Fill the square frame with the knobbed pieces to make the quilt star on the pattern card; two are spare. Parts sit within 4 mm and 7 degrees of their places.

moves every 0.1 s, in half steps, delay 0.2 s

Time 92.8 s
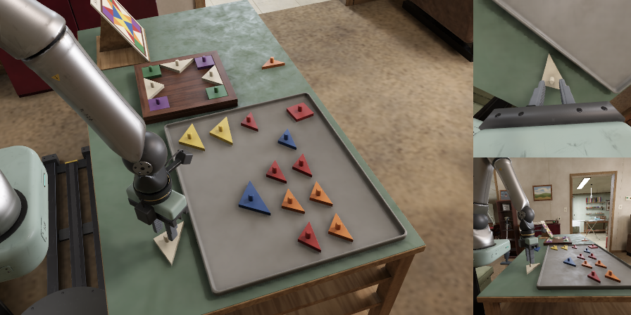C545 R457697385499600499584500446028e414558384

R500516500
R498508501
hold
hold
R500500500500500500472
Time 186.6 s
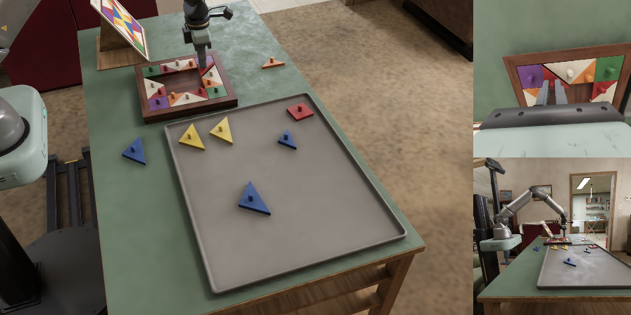C545 R470694535499600500524500403011e410582492

R499506498
R500506500
R501506502
R501506502
R503504501
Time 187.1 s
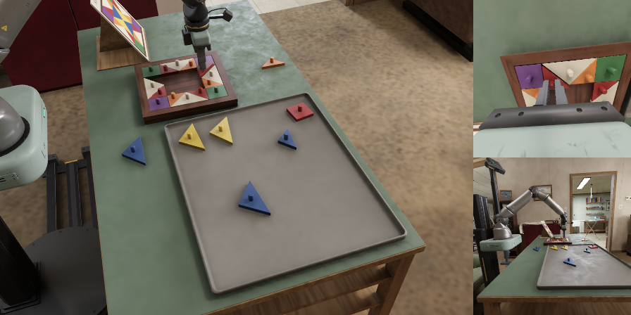C545 R469695535499600500524500403011e411582492

R504504502
R504504502
hold
R501502502
hold
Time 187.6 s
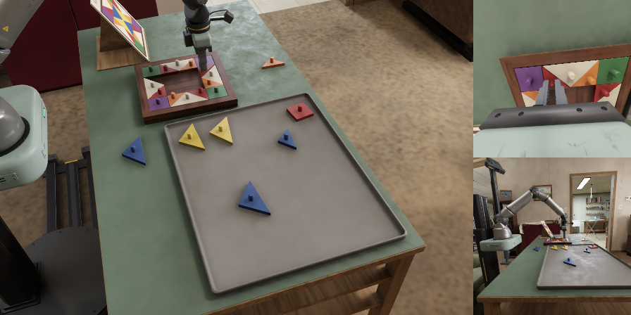C545 R470697536499600500524500403011e412584493

hold
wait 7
R500500500500500500517
hold
hold
hold
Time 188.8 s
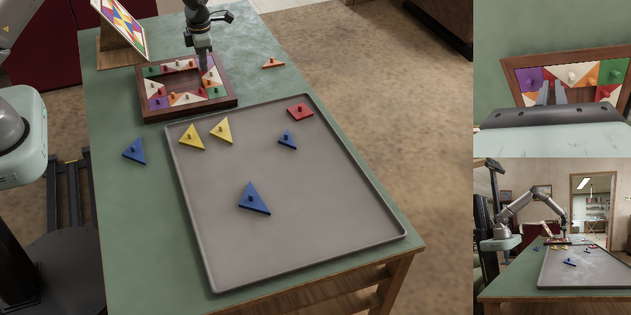C545 R470697536499600500524500403022e412584493

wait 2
R500490500
R500478500
R503468501
R508464502
R525466505501496497500
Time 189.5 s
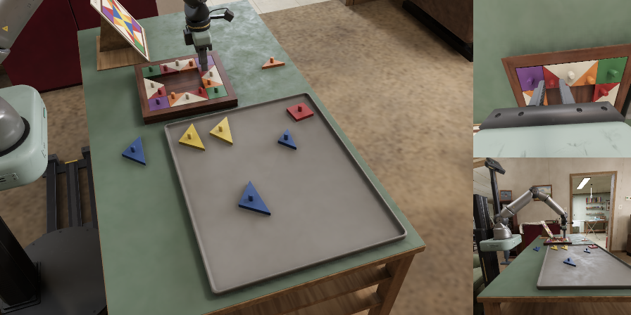C545 R470694536499600500524500403028e411583492

R544468511501492494500
R560476517503488491500
R571486520505482487500
R581494523506480484500
R587500526506478484500
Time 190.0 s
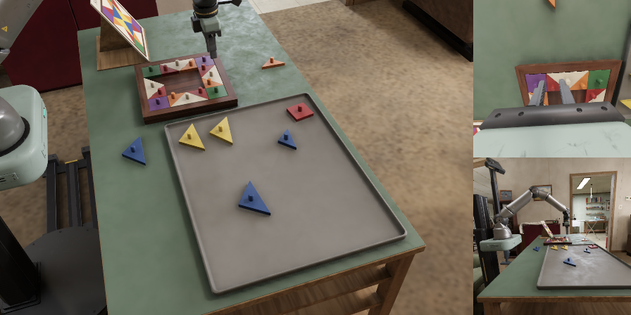C545 R479686538503600501529500404028e412583492

R589502525508478483500
R588502523509478482500
R579504521509480484500
R571508520507482486500
R564514517508482487500
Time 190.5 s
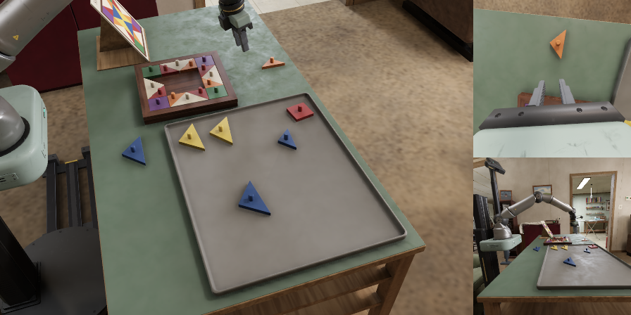C545 R503685544517598510549500413028e421596492

R561518515509484489500
R551528511508488490500
R539534508504492492500
R523538506502496496500
R511538505502498499500
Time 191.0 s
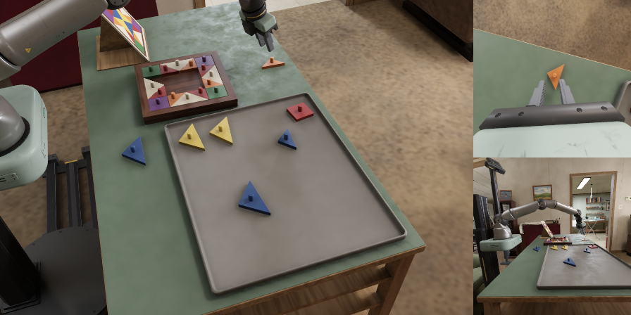C545 R520690549525595520561500421028e430612491

R502532503
R500526500
R499522498
R502516499
hold
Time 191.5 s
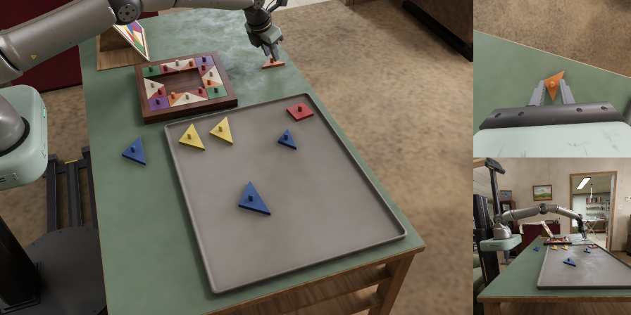C545 R523699549526594522563500422028e432621492

R500502500
R498500501500500500472
hold
R500500500
hold
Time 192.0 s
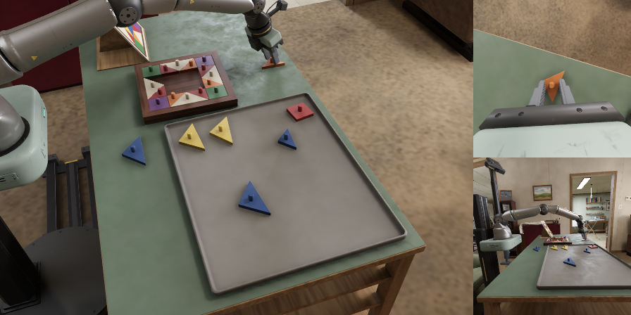C545 R523701549526594522563500422017e432622492

hold
hold
R500488500
R498476501
R498464501
R497458499
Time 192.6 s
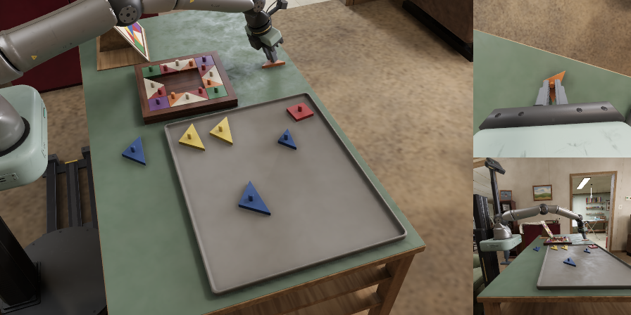C545 R523699549526594522563500422011e432621492

R487456495
R472454490500504500500
R451462485500510500500
R433472480500514500500
R419482477500520500500
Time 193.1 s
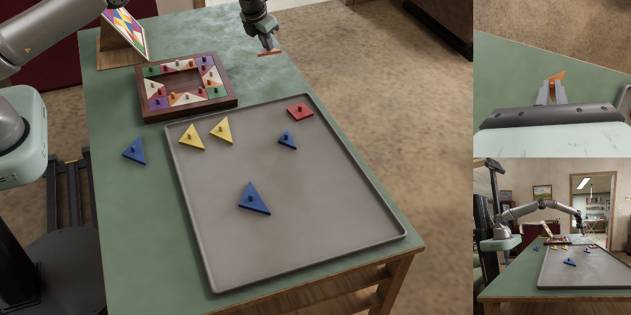C545 R519688548527594521561500421011e429610490

R412490477498526501500
R408496475498528501500
R408498475498528501500
R407498476499526503500
R408500478499526503500
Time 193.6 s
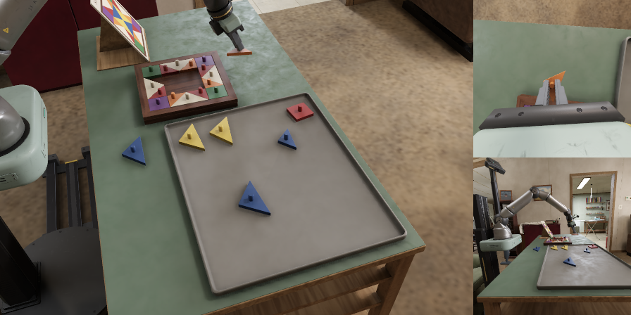C545 R495684542531594515543500409011e414584490

R408498475498528501500
R406496474498528501500
R408496475500526500500
R416498475500526500500
R419500477498524501500
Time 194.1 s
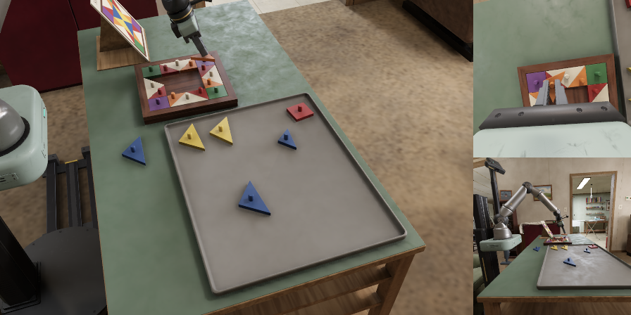C545 R470683535533594507518501402011e394570495

R422500480498522501500
R428502483498520501500
R437504485498518501500
R444510485498512501500
R449512486500506500500
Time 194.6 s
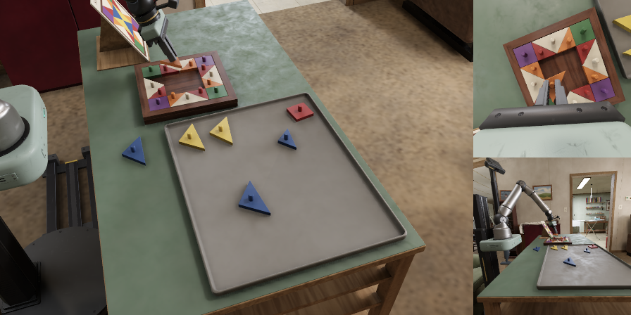C545 R448684530534594499497501400011e376563497

R459518489500504500500
R469524494
R483528497
R495526496
R499522498
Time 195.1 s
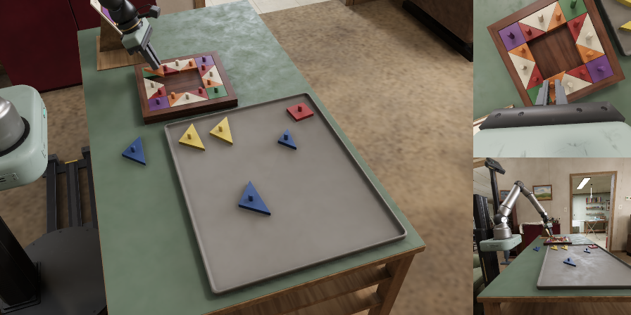C545 R437688527534594497491500400011e368562500

R500516500
R500508500
hold
R500500500
hold
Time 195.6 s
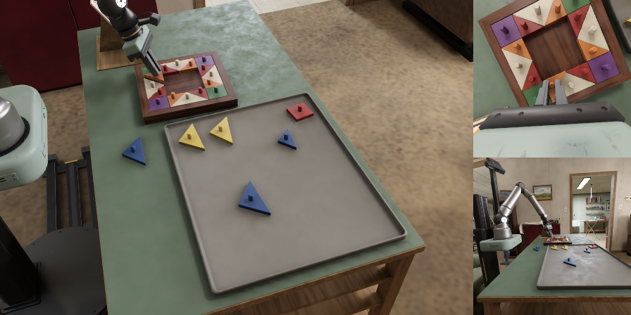C545 R437693526534594497491500400011e369565503

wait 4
R501502502
hold
R501504502
R501504502
R501504502
R498506501
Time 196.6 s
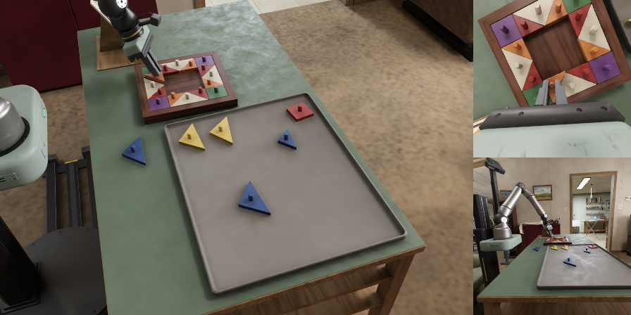C545 R437693527534594497491500400011e370565503

R497506499
R497506499
R497506499
R497506499
R498504501
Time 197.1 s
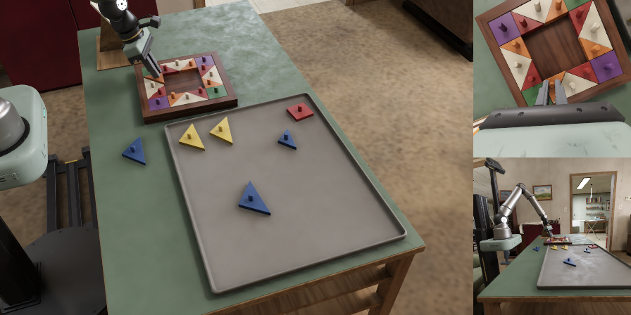C545 R437695527534594497491500400011e370566504

R498502501
R497502499
hold
hold
hold
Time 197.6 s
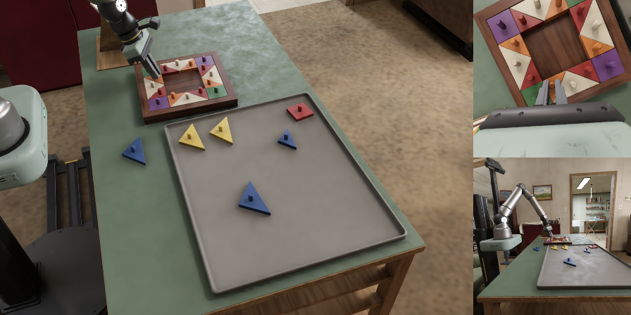C545 R436696527534594497492500400011e370566505

hold
hold
hold
hold
hold
R500502500
R500502500500500500517
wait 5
R500488500
R500476500
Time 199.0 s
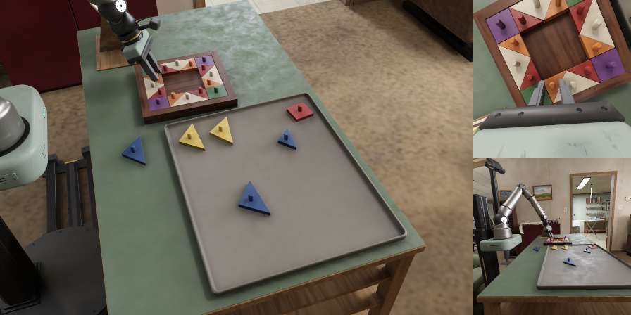C545 R436696527534594497492500400028e370566505

R503464493
R509460484500502500500
R519464468500504500500
R529474454500508500500
R536484442499516503500
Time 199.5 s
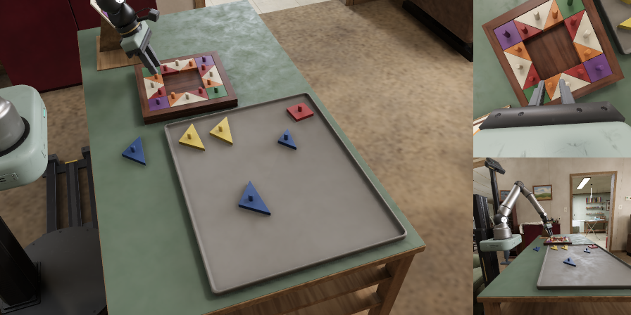C545 R437688524534594497491500400028e368562500

R537490434501522504500
R539496433502526506500
R536500435502530506500
R534502439502532506500
R532502440502532506500
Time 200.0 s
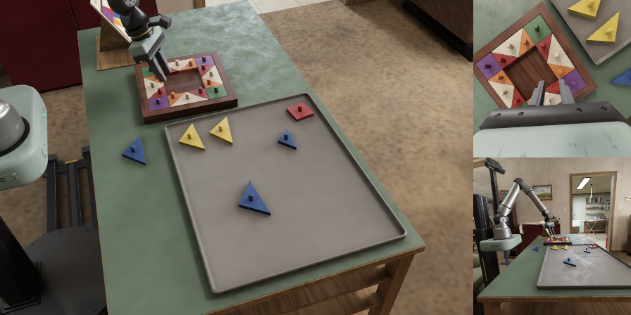C545 R447685507529595492472501404028e374560492

R534500439502530506500
R536500439503530505500
R536500439503532505500
R536502439503532505500
R536502439503530505500
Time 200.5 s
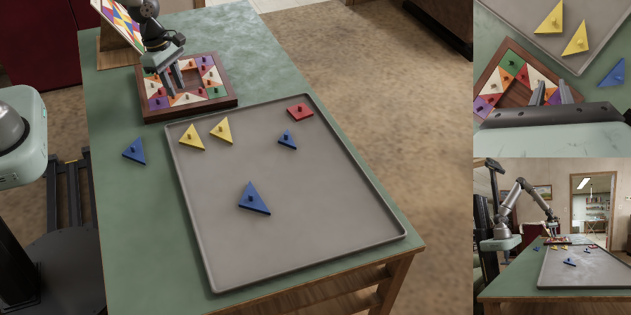C545 R457685490520597487445501417028e383561488

R536502439503530505500
R535502438504530502500
R537502437504530502500
R537500437505532504500
R538500438505532504500
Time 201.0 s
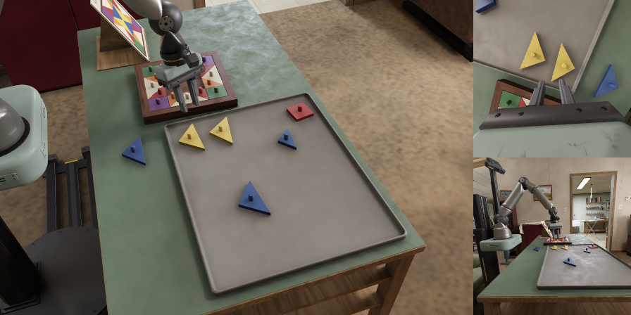C545 R466686473512598486423500436028e393564484

R536500439505530504500
R535498438506530501500
R535498438506532501500
R534498439506532501500
R536500439506530501500
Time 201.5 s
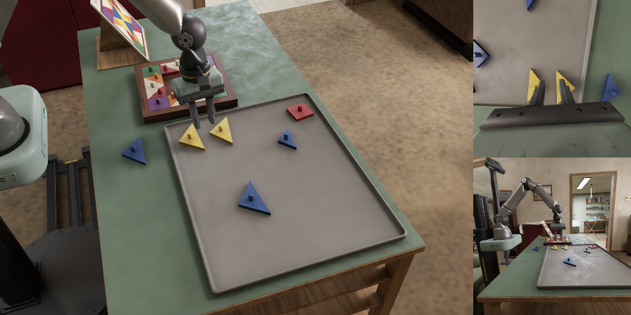C545 R476685456505599488407500462028e404569478

R534500439506530501500
R534500439506530501500
R534502439507530500500
R536504439507530500500
R536504439506532498500
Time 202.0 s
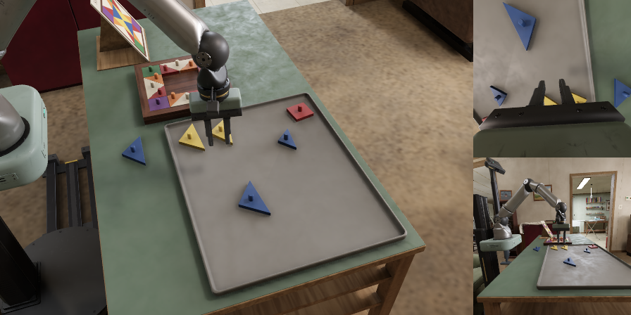C545 R486685439501600493400500491028e414575470

R535502438506532498500
R534502436506530498500
R537508437504526499500
R537514444504520499500
R531522450502514499500
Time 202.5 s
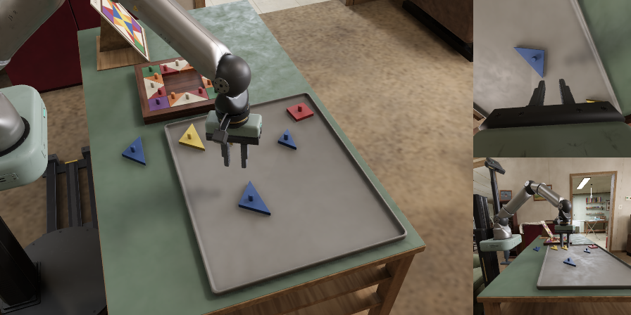C545 R496686422500600499402500521028e424583460

R523528458502508499500
R515534473502504499500
R510538483
R504536495
R499530498
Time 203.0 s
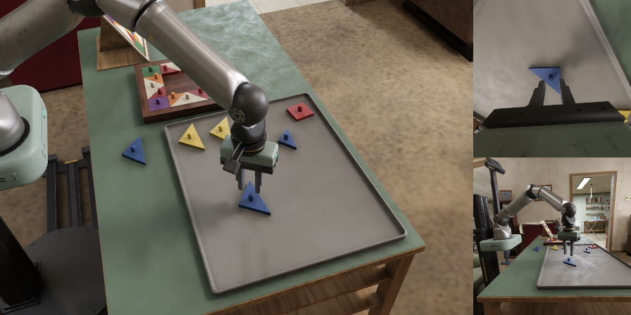C545 R502694411500600501405500530028e431594451

R499522498
R500516500
hold
R500502500
R502500499500502500472
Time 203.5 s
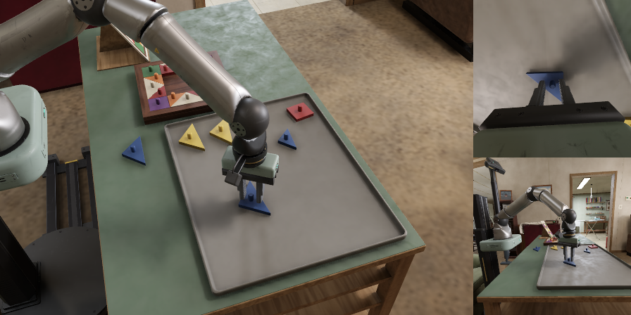C545 R502700410500600501405500530028e434598450

hold
hold
hold
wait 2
R497488499
R497476499
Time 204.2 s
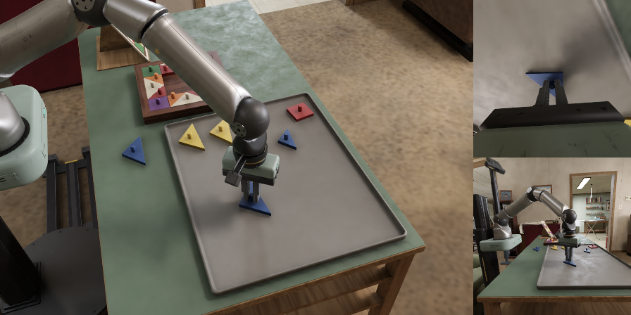C545 R503700410501600501405500531011e434598450

R498464501
R499458506500498500500
R491456518500496500500
R484456533500490500500
R476466547500480500500
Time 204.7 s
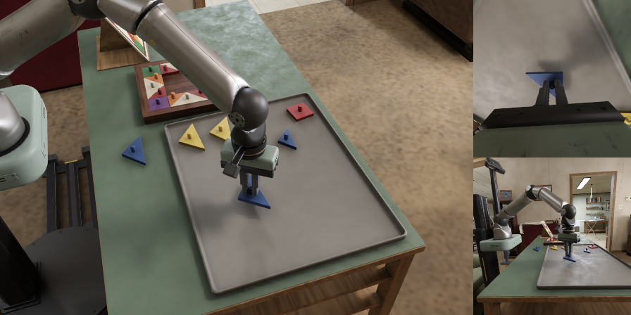C545 R502693410501600501405500530011e432594451

R472478555498472501500
R475488553500468500500
R478492546501466502500
R480496538501466502500
R481496539500466500500
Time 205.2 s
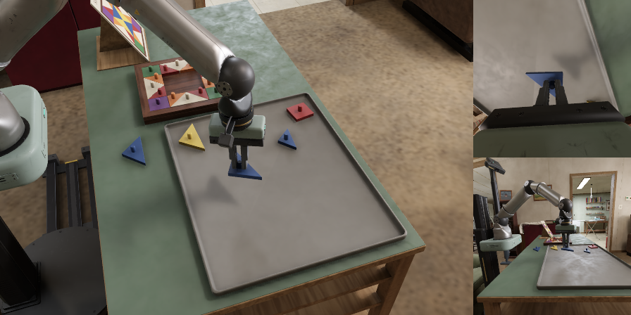C545 R496685423501600501401501510011e424583457

R481498539500466500500
R481498539500466500500
R481500539500466500500
R481500537500466500500
R481500537500466500500
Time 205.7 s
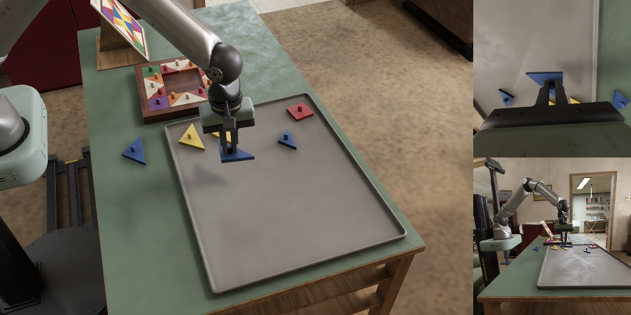C545 R491684434500600501403501478011e419577460

R482498538500466500500
R480498538501466502500
R481498537501466502500
R480498538500466500500
R481498539500468500500
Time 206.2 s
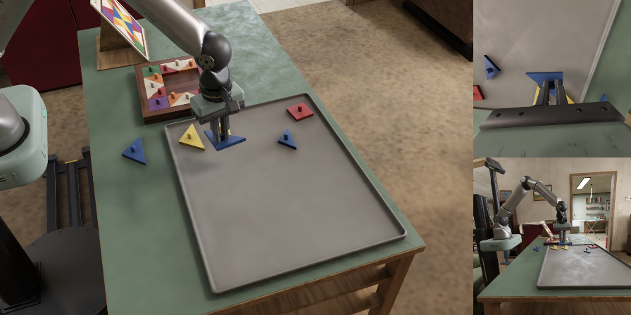C545 R485684444500600501415501447011e414573462

R481498539500468500500
R480500538500466500500
R480498538500466500500
R482496538500466500500
R484498537500466500500
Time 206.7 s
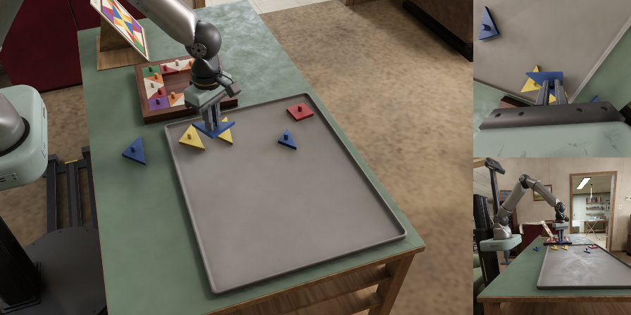C545 R480684455500600501437501423011e409569464

R483500536500466500500
R481502537500466500500
R481502537500466500500
R481500537500466500500
R480498535500466500500
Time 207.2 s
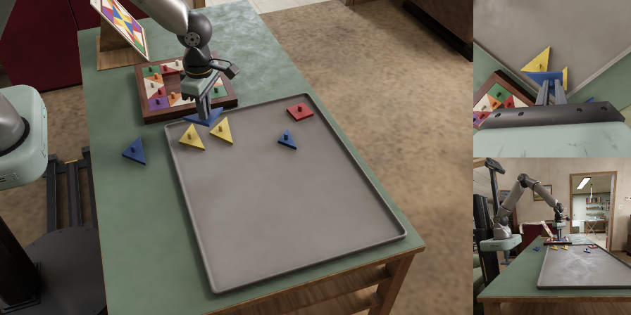C545 R475684465499600501465501406011e406566466

R480498535500466500500
R480500535500466500500
R481500539501466502500
R482500541500466500500
R481502539500466500500
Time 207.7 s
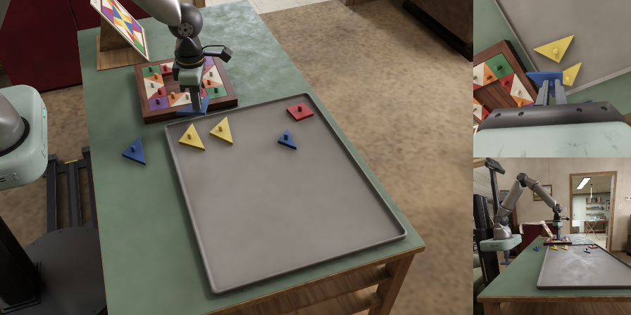C545 R470684475499600501497500400011e402564467

R480500538500466500500
R481500537500466500500
R481498539500466500500
R482498538500468500500
R481500539500466500500
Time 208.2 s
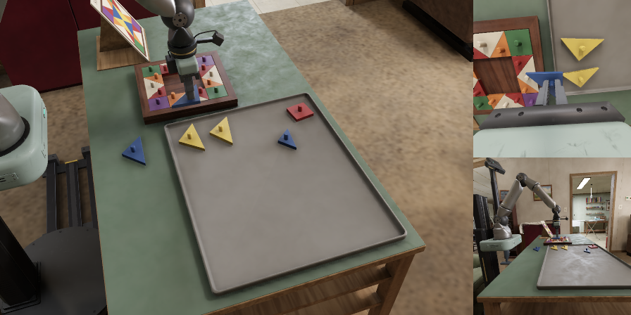C545 R464684486499600500530501405011e400563468

R480500538500466500500
R480500538500466500500
R481500537500466500500
R481500537500466500500
R480498538500466500500
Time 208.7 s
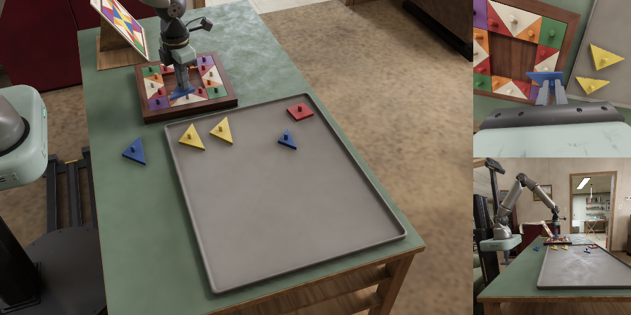C545 R459684497499600500559500419011e399563470

R481498539500466500500
R478500546501468502500
R474504551500470500500
R474508551500474500500
R479512548500482500500
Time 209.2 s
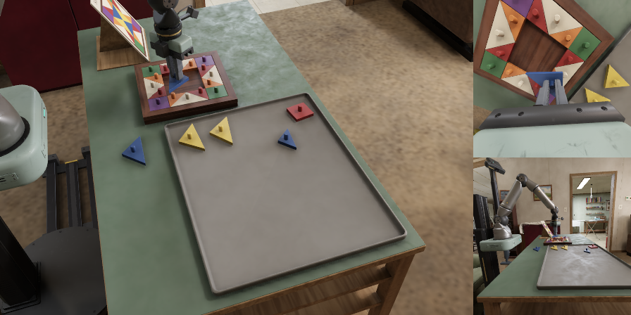C545 R454683508499600500582501442011e398563473

R484520537500490500500
R485526527
R490530514
R496530505
R500524500
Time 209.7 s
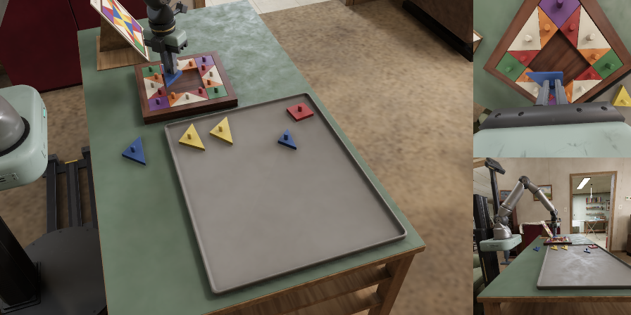C545 R448688519499600499589500455011e399565478

R500516500
hold
R500502500
R500500500
hold
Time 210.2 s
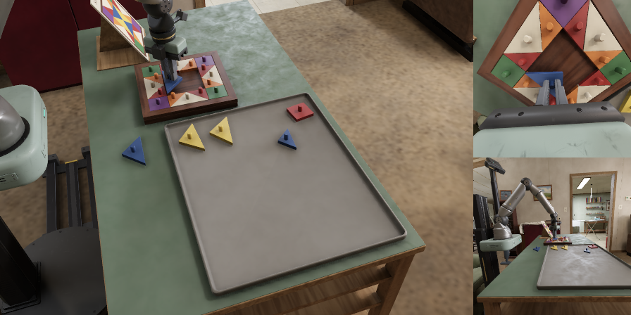C545 R448693520499600499589500455011e401568480

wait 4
R500502500
hold
R500504500
R500504500
R500504500
R499506498
